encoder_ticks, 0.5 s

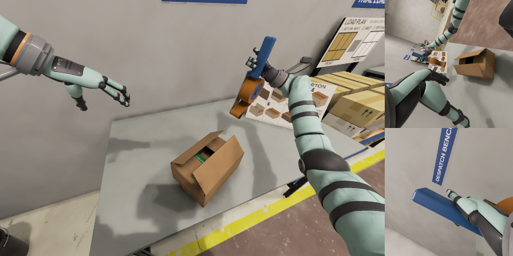R joints 69 33 7 51 145 -83 65, 653 -198 449, -29 86 43, 94 35 -6, 0, tips 55 80 66, 18 40 69, 4 37 62. L joints 70 63 -4 116 141 -126 28, 432 217 401, 33 9 -94, -26 97 0, 81, tips 13 9 104, 18 -87 105, 3 -87 106. Torso joints 232. Base. Head 0 33. Camera 158 3 564, 75 0 -66, 0 -100 0
2829,2424,2124,2632,3694,1108,2784,0,55,80,66,18,40,69,4,37,62,2843,2765,2002,3365,3657,620,2365,81,13,9,104,18,-87,105,3,-87,106,232,0,0,2048,2048,2422

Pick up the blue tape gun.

2830,2425,2122,2636,3691,1109,2785,0,54,80,67,18,38,64,4,38,56,2840,2767,2006,3366,3659,620,2364,81,13,9,104,18,-87,105,3,-88,106,232,-1,9,2044,2050,2422
